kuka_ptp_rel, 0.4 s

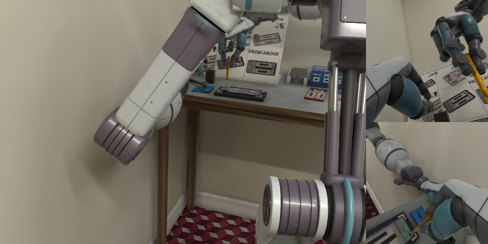R joints 111 12 -99 86 -64 47 132, 637 251 937, 0 9 -100, -30 95 8, 0, tips 25 46 153, 26 69 155, 9 56 79. L joints 15 34 1 108 23 10 24, 706 348 906, 88 -31 -36, -41 -10 -91, 0, tips 22 -45 154, 25 -71 155, 9 -54 93. Torso joints 462. Base. Camera -817 214 1254, 92 13 -37, 15 -99 3

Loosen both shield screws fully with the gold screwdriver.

R: PTP_REL {A1 0.24, A2 0.14, A3 0.10, A4 0.24, A5 0.07, A6 0.11, A7 0.17}
L: PTP_REL {A1 -0.04, A2 -0.01, A3 0.02, A4 0.05, A5 -0.01, A6 -0.01, A7 -0.02}
L: GRIP(0.6)
